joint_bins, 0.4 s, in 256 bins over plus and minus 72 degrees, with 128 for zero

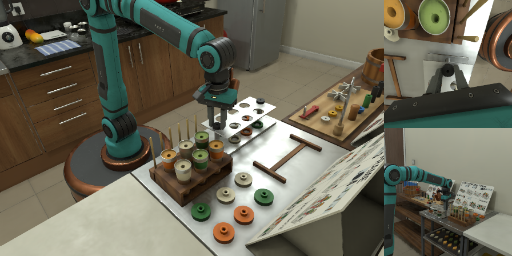R joints 10 3 104 0 73 -103, 666 -108 90, 0 0 -100, -100 -4 0, 29. Camera 997 -751 570, -46 69 -56, 85 52 -5

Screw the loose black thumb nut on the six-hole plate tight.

128 128 128 128 127 212 1
